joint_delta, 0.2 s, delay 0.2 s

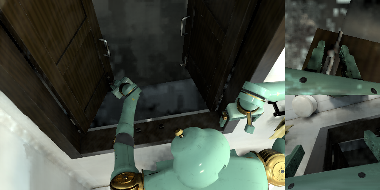R joints 121 53 -78 141 -92 121 -129, 224 -191 1328, 0 0 -100, 0 100 0, 110. L joints 46 4 -29 44 -9 -65 98, 678 278 978, 66 46 -60, -65 75 -14, 28. Torso joints 491. Camera -138 159 2324, 47 -2 -88, -15 -99 -6

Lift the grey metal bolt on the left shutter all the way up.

R500498501500501499502500 L498501501505501498499472
